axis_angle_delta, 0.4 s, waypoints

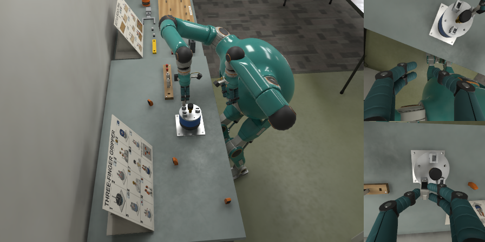R 429 50 193, 2 6 -100, 26 96 7, 12, tips 0 -15 145, 12 14 146, -12 14 146. L 279 200 260, 0 0 -100, 1 -100 0, 30, tips 0 24 145, 12 -23 147, -12 -23 146. Base. Camera 817 934 1153, -25 -59 -77, -92 39 0

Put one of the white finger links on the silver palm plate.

right position: 0.1 0.2 -0.3; rotation: -0.98 0.19 0.00 1.6; gripper: 0.0; thumb: 0.0 1.1 -0.5; index: 0.0 -1.0 -0.3; middle: 0.0 -1.1 -0.4
left position: 0.0 0.0 0.0; gripper: 3.0; thumb: 0.0 -0.1 0.0; index: 0.0 0.1 0.0; middle: 0.0 0.0 0.0
base: 0.0 0.0 0.0
